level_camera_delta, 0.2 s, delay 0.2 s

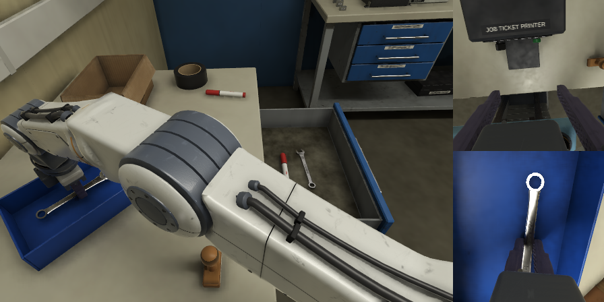R -357 461 365, -26 93 24, -67 -36 65, 13. L -90 186 -58, 0 100 0, 4 0 100, 80. Camera 1348, -4 70 72, 100 5 0

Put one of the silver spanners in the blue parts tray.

R500504500500500500495 L500500500
